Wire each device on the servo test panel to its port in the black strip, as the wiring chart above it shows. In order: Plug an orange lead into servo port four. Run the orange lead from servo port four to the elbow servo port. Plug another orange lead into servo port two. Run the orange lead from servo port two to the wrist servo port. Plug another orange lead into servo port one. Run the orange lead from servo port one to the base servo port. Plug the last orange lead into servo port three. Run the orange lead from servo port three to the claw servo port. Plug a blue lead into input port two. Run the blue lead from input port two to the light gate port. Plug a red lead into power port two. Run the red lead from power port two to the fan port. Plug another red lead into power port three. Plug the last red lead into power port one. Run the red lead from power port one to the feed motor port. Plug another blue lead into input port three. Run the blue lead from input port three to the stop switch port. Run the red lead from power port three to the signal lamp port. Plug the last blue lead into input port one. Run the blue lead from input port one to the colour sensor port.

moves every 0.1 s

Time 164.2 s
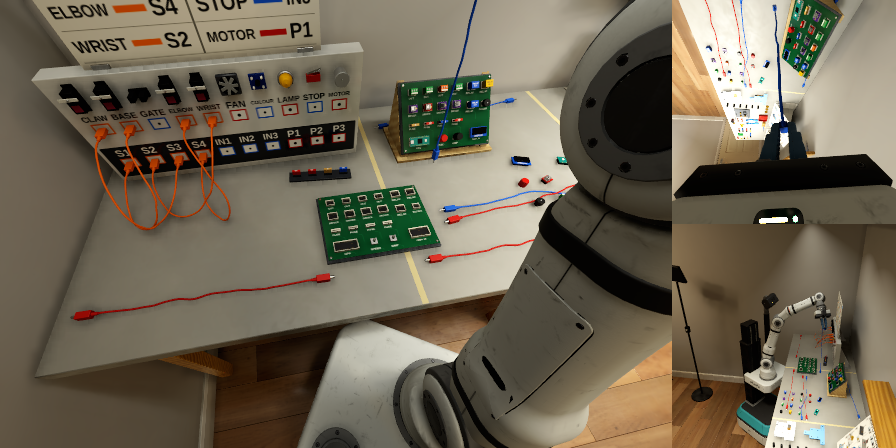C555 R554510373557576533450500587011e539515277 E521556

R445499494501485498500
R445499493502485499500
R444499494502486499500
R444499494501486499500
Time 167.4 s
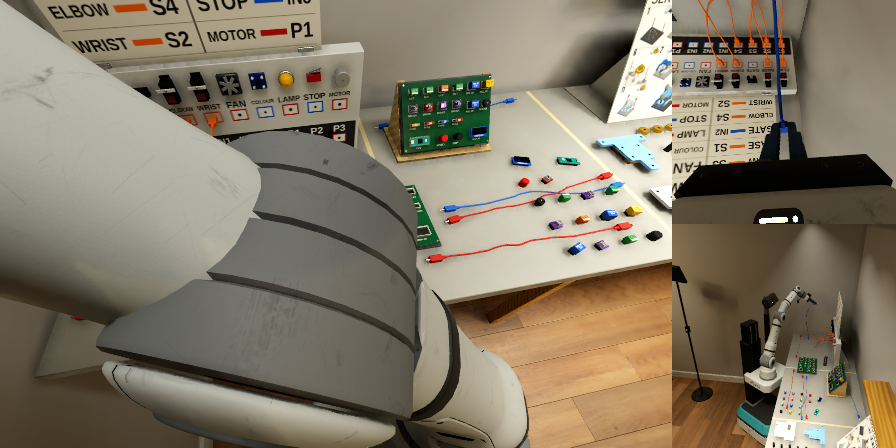C555 R397524323477559577404500471011e495526262 E521556

R540514500495517499500
R543513500494520499500
R540511500494519499500
R525507500496513499500
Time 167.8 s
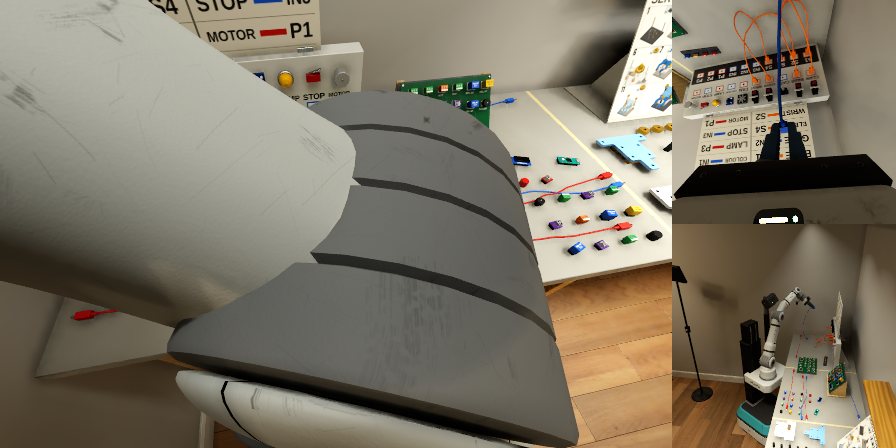C555 R411528323494564577400500492011e501522261 E521556

hold
hold
R500500500
hold
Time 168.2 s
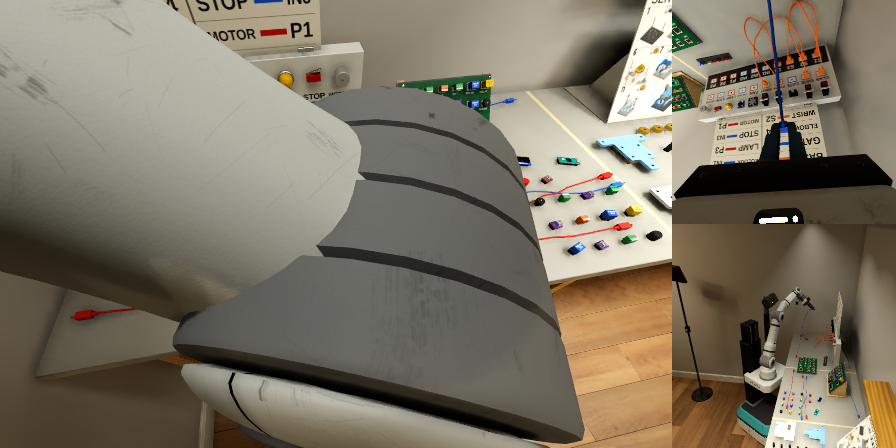C555 R416530323500566575400501500011e501522261 E521556

hold
hold
R515504500498508500500
R530509500496516501500
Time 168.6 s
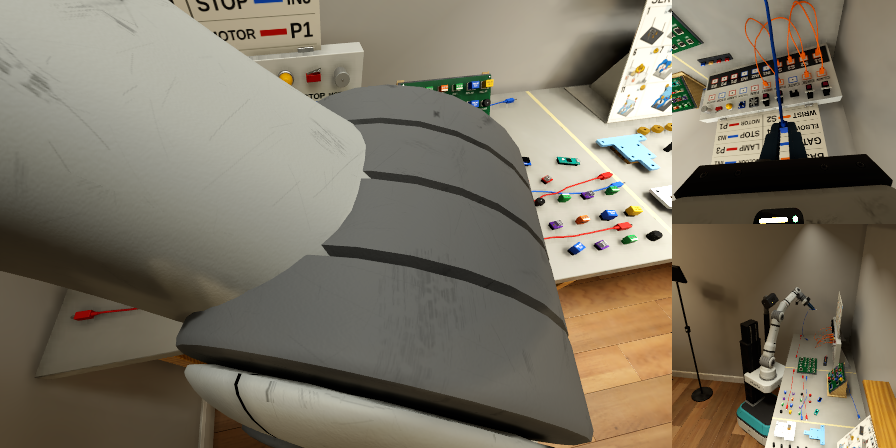C555 R416530323501566575400500501011e502522261 E521556

R538511500495520501500
R538511499494520501500
R536511499494520501500
R536512499494521502500
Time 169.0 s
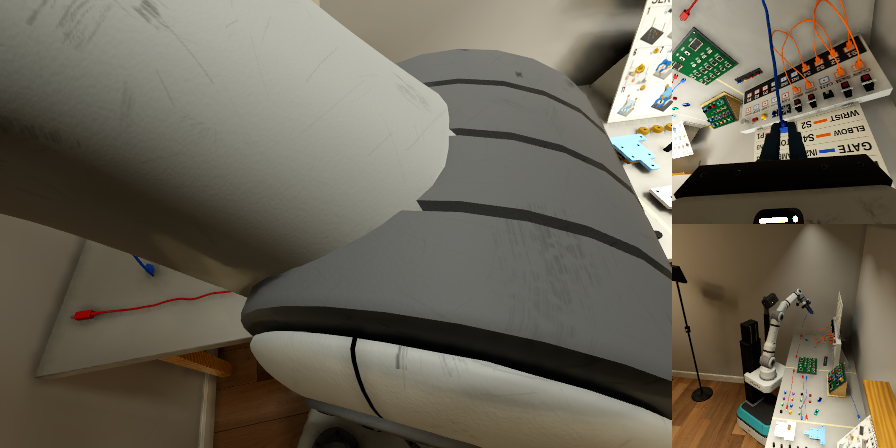C555 R433535323522572566405500531011e506520262 E521556

R536514500494520502500
R538516502495520502500
R541521505494519503500
R542527509494517504500
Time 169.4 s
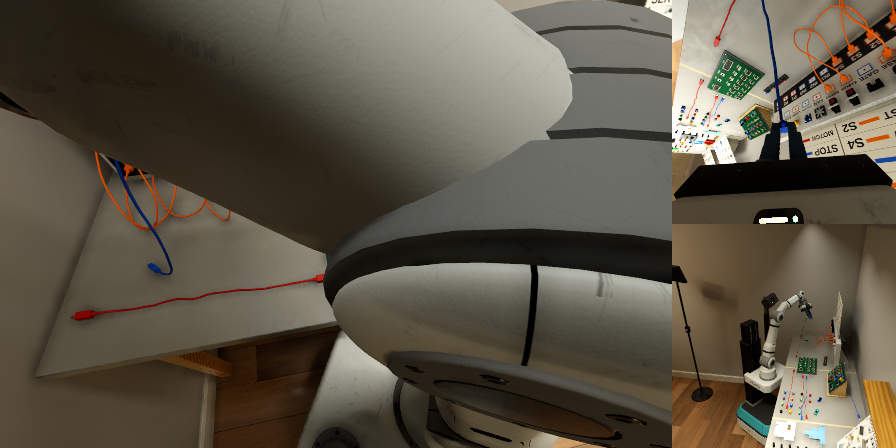C555 R446541323535576554416500554011e513517264 E521556

R540534516494511504500
R533540522495503504500
R524544528496494503500
R517545531497487502500
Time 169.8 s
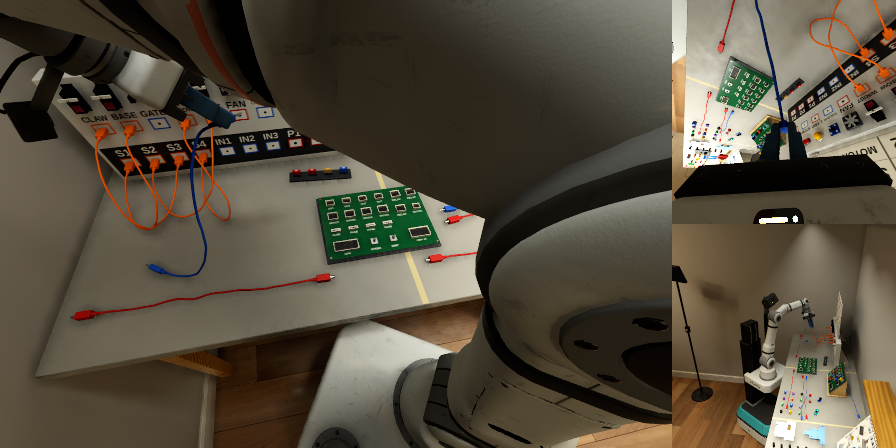C555 R462558332535583544421500562011e524514263 E521556

R509544533498483501500
R503542533499480501500
R499541532500479501500
R497540530501478500500
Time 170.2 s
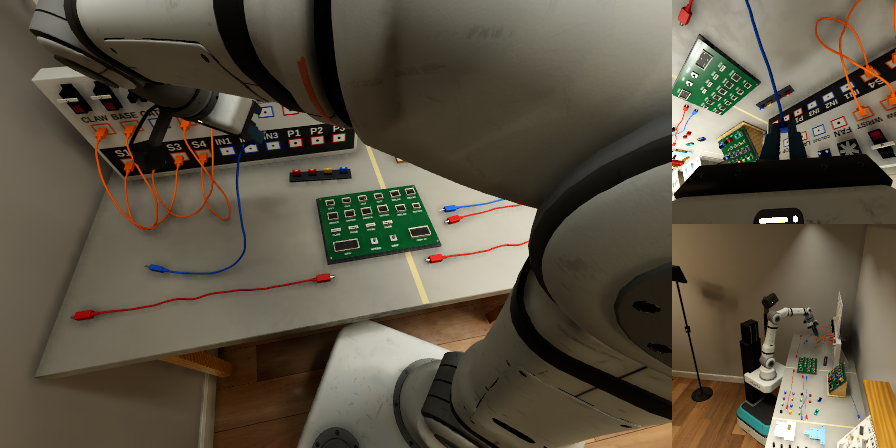C555 R465576345522584549408501540011e528514264 E521556

R493539529502478500500
R490538529503479500500
R486536527505479499500
R481536525507480499500
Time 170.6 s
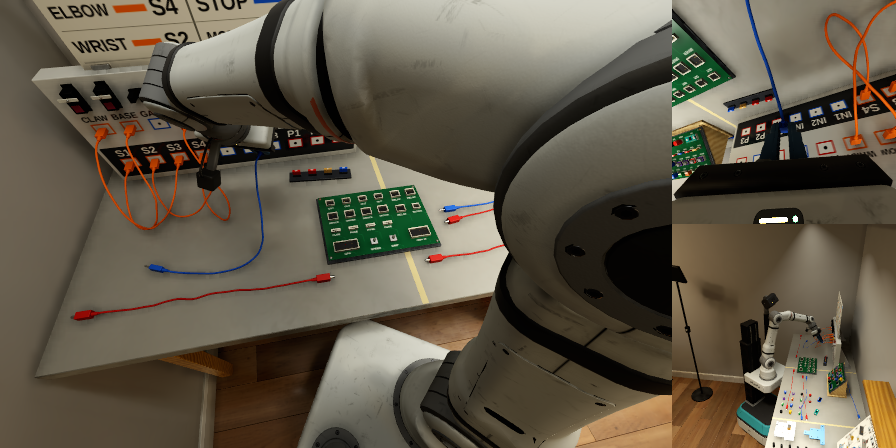C555 R462592357507582557401500512011e526514268 E521556

R475534524509480500500
R472532524510481501500
R474528524509485501500
R479523522507489501500
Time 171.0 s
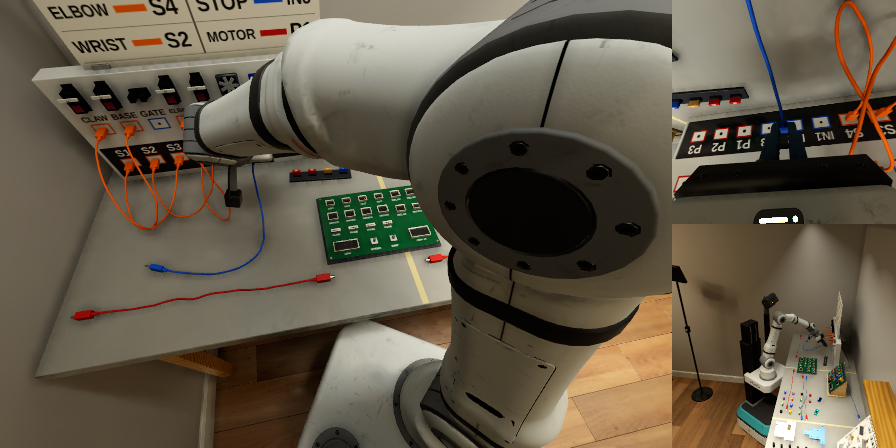C555 R452605366492575566401500488011e520517275 E521556

R486516519504493501500
R492509514
R496503508501499500500
R498501503
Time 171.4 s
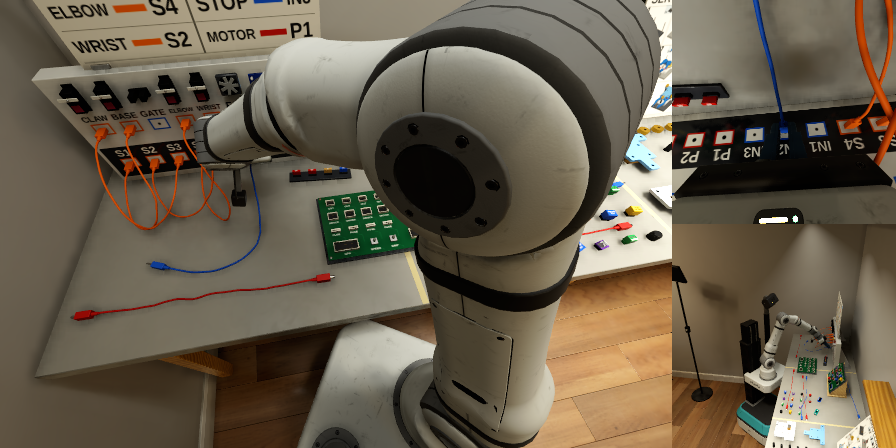C555 R449610372487573568402500482011e516520279 E521556

hold
hold
hold
R499500501
R499500504
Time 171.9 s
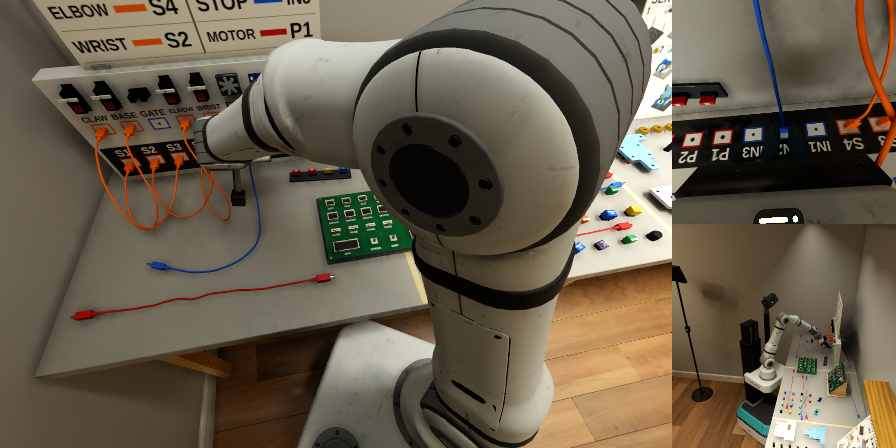C555 R448610373487572568402500481011e515520279 E521556

R499501505500499499500
R499501506
R498500506
R498499506
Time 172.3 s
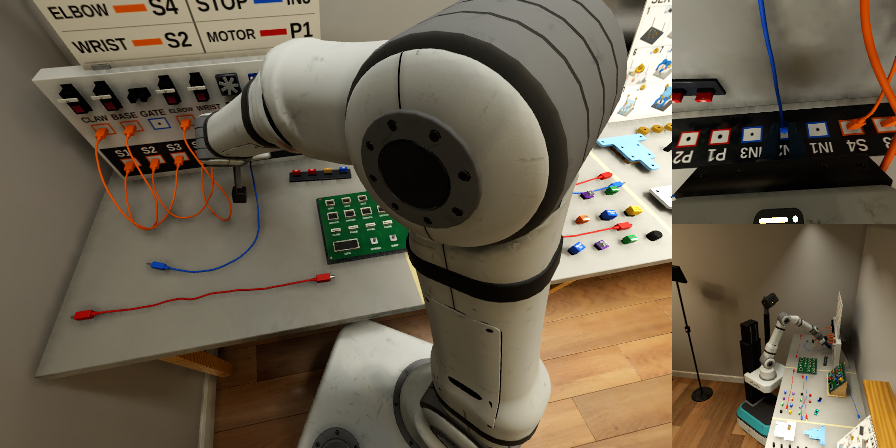C555 R448611375488573568402501481011e514521281 E521556

R497499507
R497499507
R497499507
R497499509
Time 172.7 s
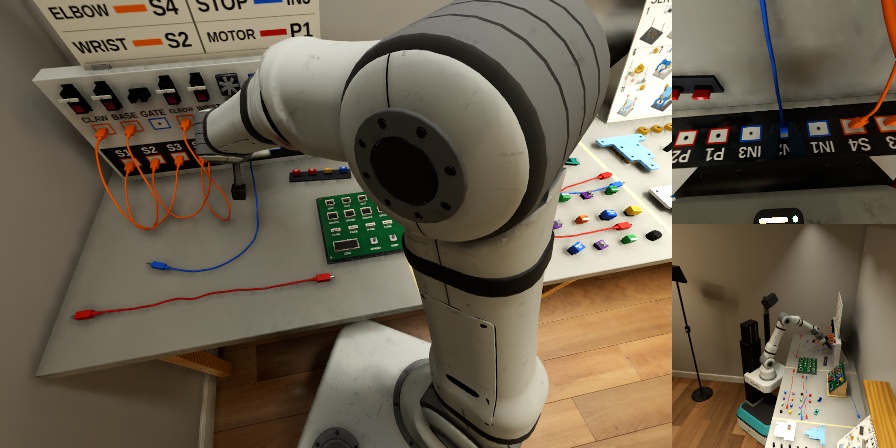C555 R448611376488573567402501481011e513521282 E521556

R497499510
R497499511
R500500500500500500500
R499500500501500500500
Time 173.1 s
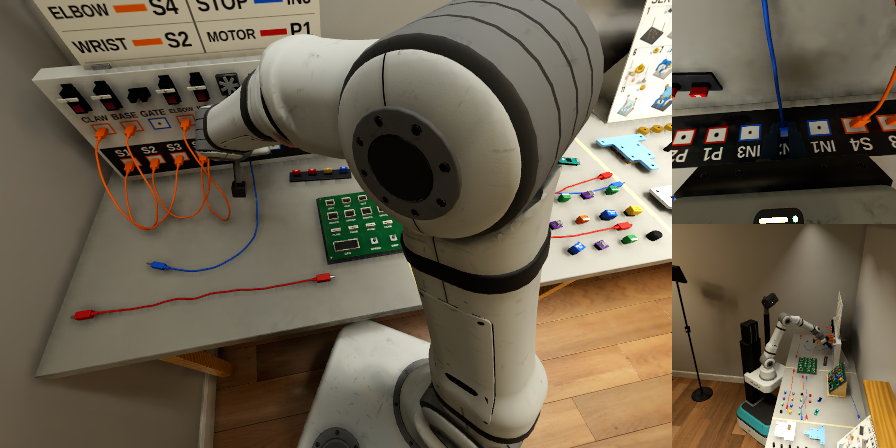C555 R448611377488573567402501481011e514522282 E521556

hold
hold
hold
hold
R499499501501500501510
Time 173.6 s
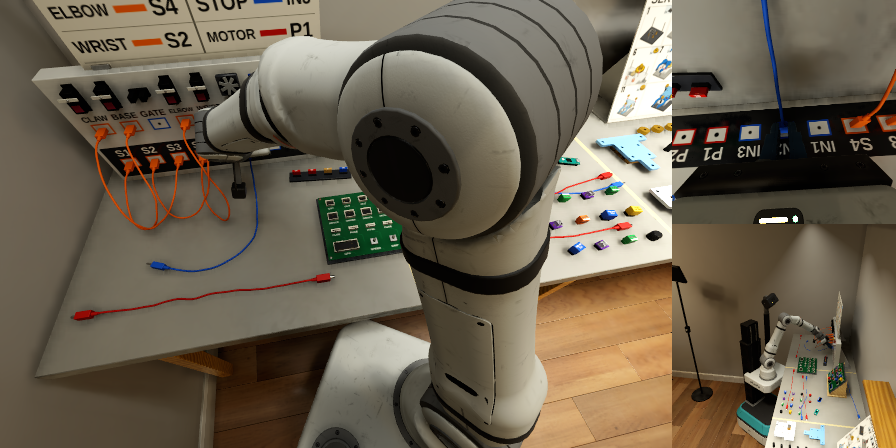C555 R447611377488573567402501481011e513522283 E521556

hold
hold
hold
hold
hold
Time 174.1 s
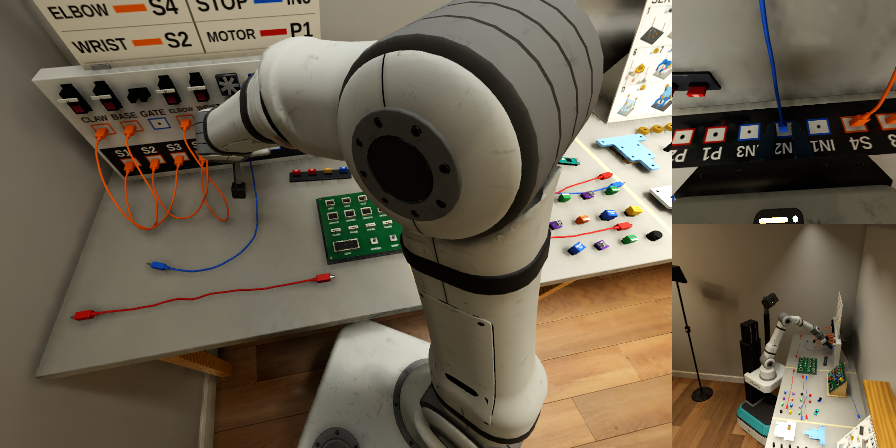C555 R447611377488572568402501481021e513522282 E521556

R501490491
R502480480500499500500
R503468468499495500500
R503463461497491499500
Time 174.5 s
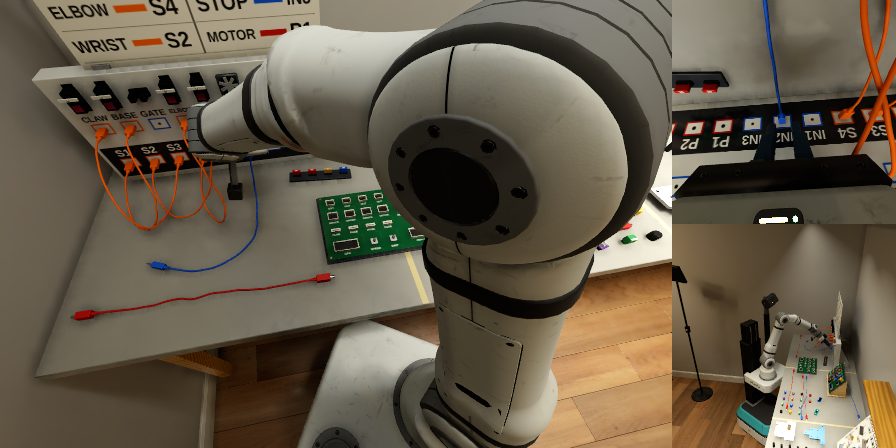C555 R448605372487572568402501480021e518518276 E521556

R502459457496486499500
R500460455496483498500
R499462456495481498500
R497464457495480497500
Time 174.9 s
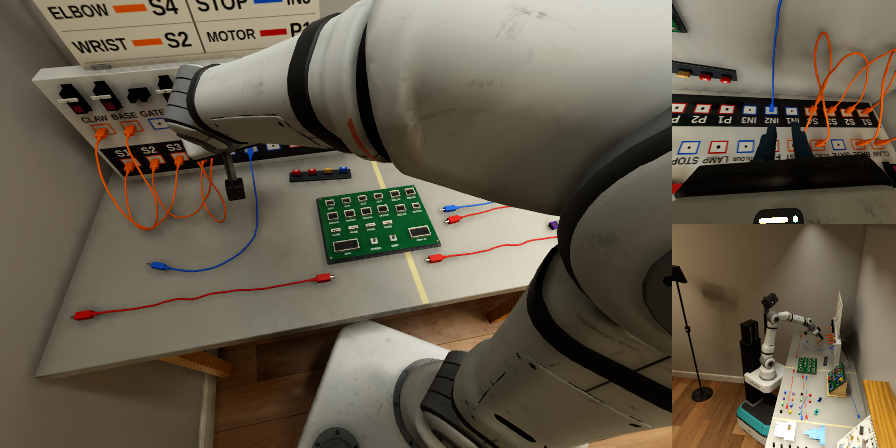C555 R448587353473576559409501458021e533513263 E521556

R495468459495480497500
R494472460495480497500
R491478461495479497500
R486484461496479498500
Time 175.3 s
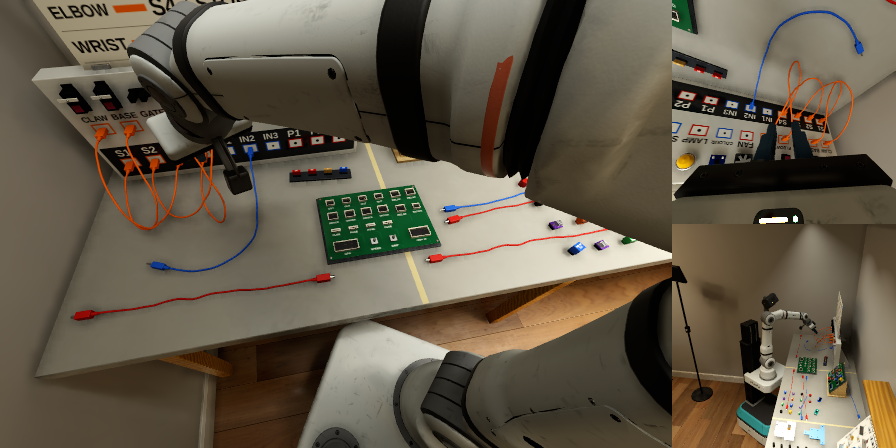C555 R447577338463580547422501437021e542512255 E521556

R480495463497479498500
R475505465498479498500
R468517468499479499500
R463527470499479500500
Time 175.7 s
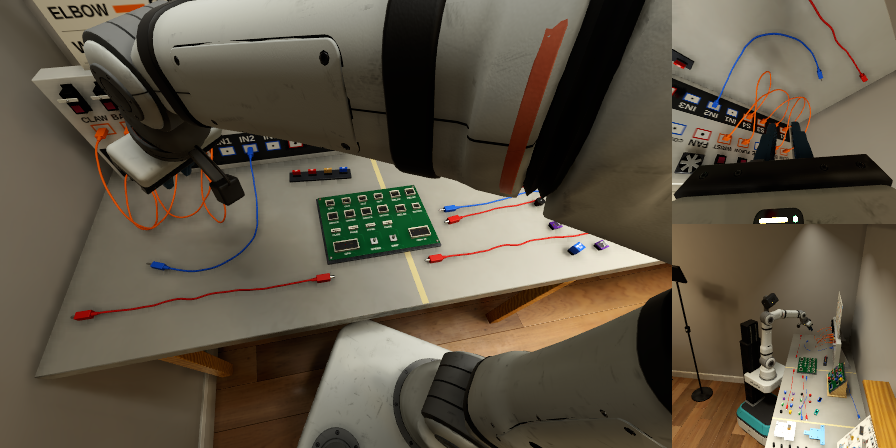C555 R436577322453583530447501415021e541512255 E521556

R462535473499479500500
R463539475499479500500
R466544479499481500500
R472547483499484500500
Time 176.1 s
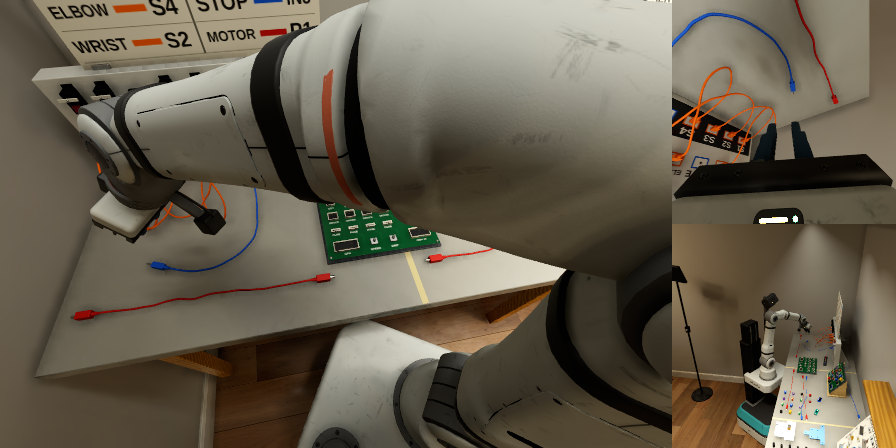C555 R423590312447583516470500404021e530513261 E521556

R482542490500489500500
R492531495
R498516499500498501500
R500506500
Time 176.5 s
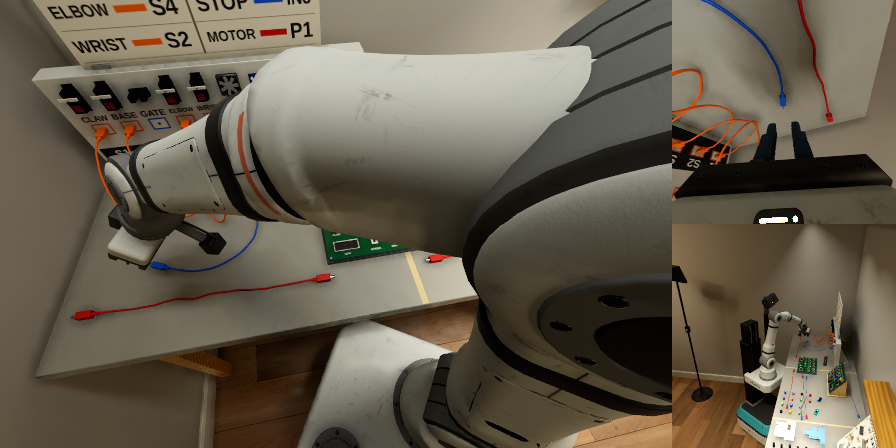C555 R417605308445583509483500401021e523515264 E521556

hold
hold
hold
R492515501500502499500
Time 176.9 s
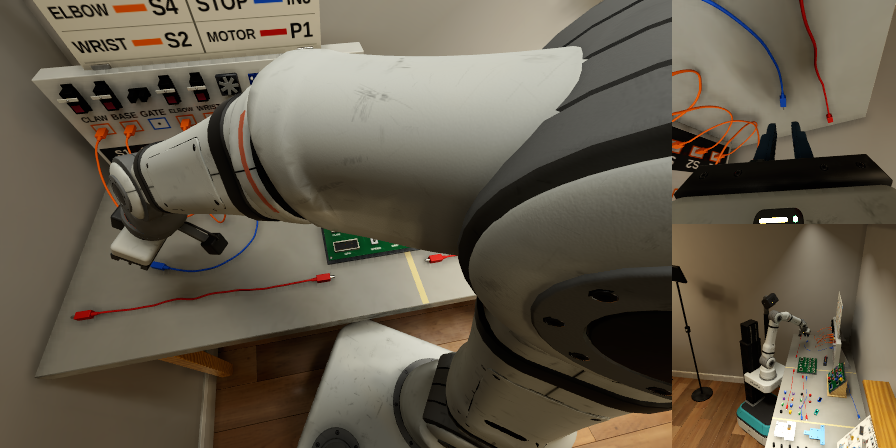C555 R417606309445583509483500401021e522515265 E521556

R485530502500503498500
R485540502500503498500
R492537502
R498527500
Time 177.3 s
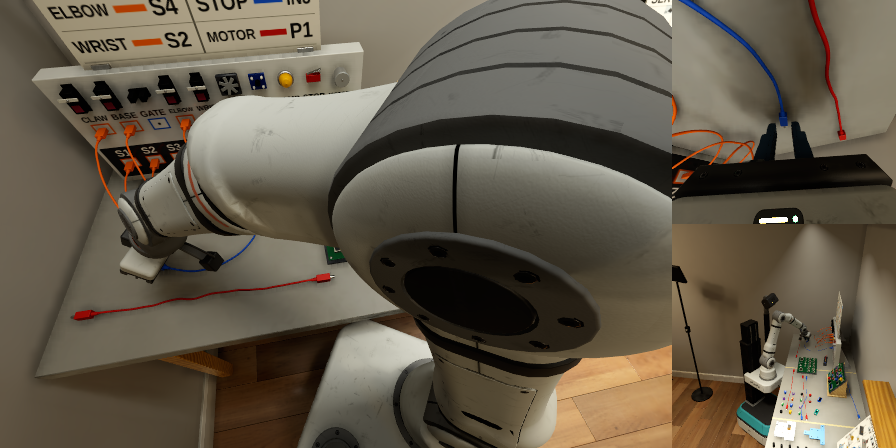C555 R412621309447584511480500402021e512518269 E521556

R499517500
R501507500
hold
R500502500
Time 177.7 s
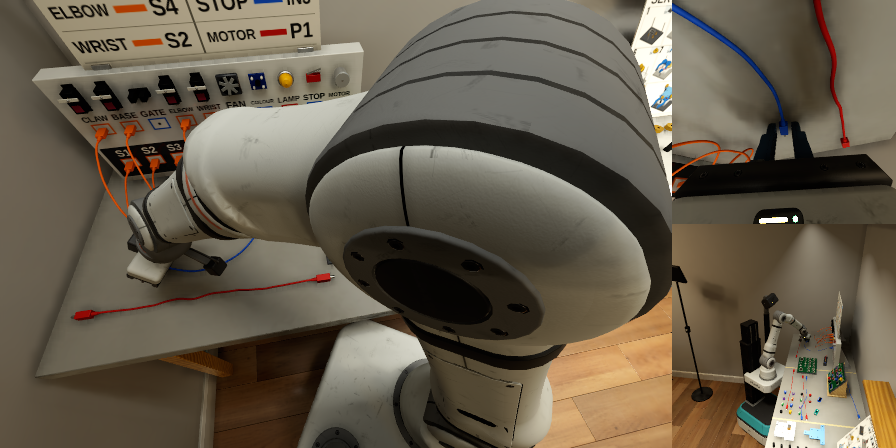C555 R412623309447584511480500402021e510519270 E521556

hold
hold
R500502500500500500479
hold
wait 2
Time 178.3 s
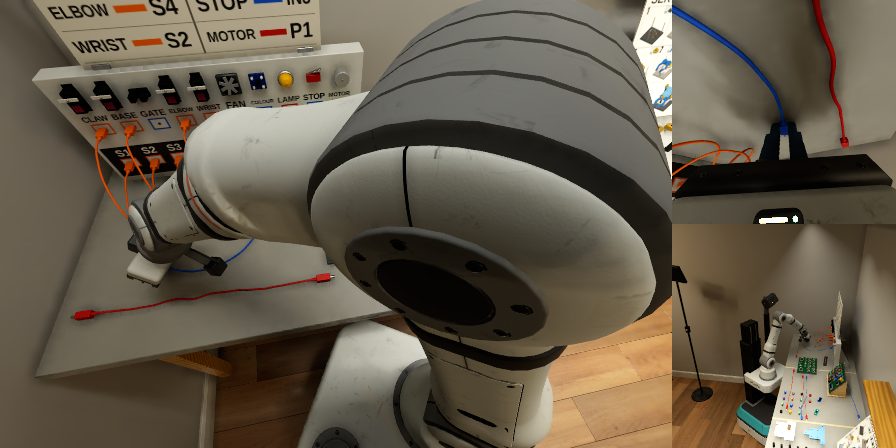C555 R412623309446584511480500402011e510519270 E521556

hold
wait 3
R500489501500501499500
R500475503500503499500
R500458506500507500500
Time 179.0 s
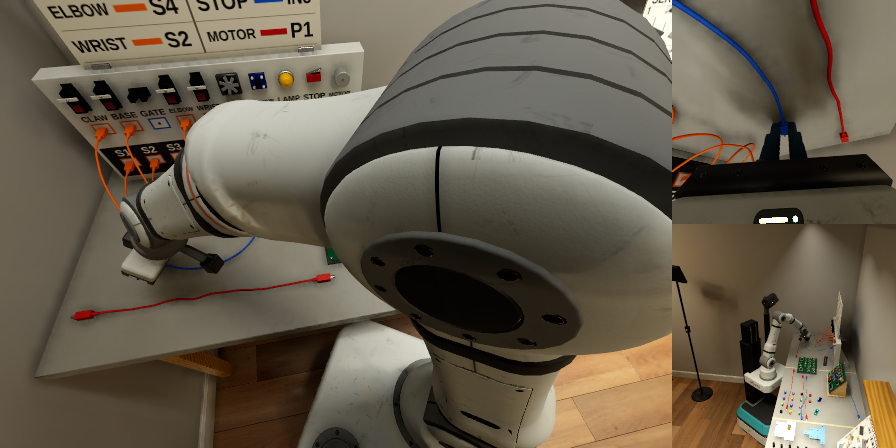C555 R412619310447584512478500402011e512518269 E521556

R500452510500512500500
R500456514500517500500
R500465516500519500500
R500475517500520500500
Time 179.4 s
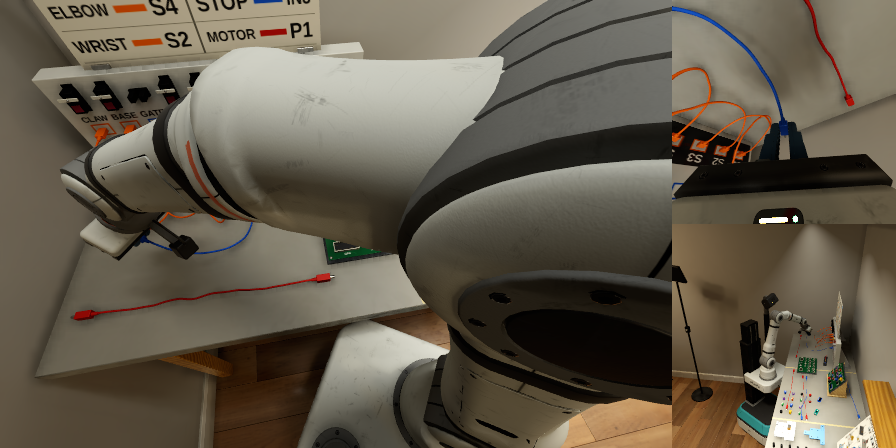C555 R412602315451584522458500409011e518516265 E521556

R500480516500521500500
R499483517500521500500
R499483518500520500500
R500484520500520500500
